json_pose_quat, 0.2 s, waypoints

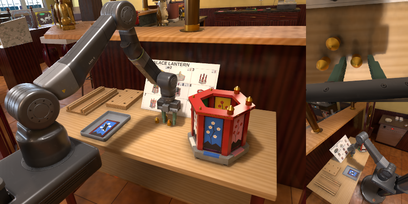R 617 -150 21, 0 0 -100, 10 -99 0, 44. Base. Camera -222 -630 610, 74 51 -44, 54 -84 -7
{"arm": {"position": [0.617, -0.150, 0.021], "rotation": [0.001, 0.999, 0.052, -0.001], "gripper": 0.044}, "base": [0.000, 0.000, 0.000]}

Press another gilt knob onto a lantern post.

{"arm": {"position": [0.617, -0.151, 0.017], "rotation": [0.001, 0.999, 0.052, 0.000]}}
